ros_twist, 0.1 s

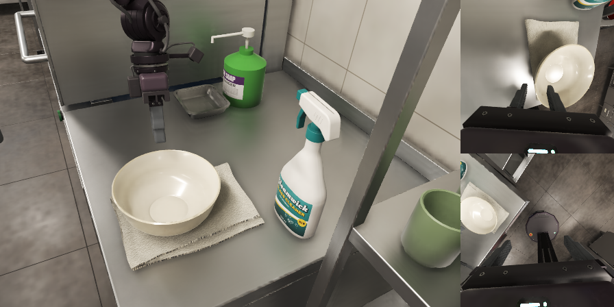R 303 55 360, 0 0 -100, 0 -100 0, 110. L 280 451 127, 18 -26 -95, 52 -79 31, 40. Camera 566 -62 547, -20 75 -63, 95 30 6

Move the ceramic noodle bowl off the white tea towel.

right_twist: {linear: {x: 0.000, y: 0.000, z: 0.000}, angular: {x: 0.00, y: 0.00, z: 0.00}}
right_gripper: {position: 0.110}
left_twist: {linear: {x: 0.015, y: -0.036, z: -0.130}, angular: {x: 0.00, y: 0.00, z: 0.00}}
left_gripper: {position: 0.040}
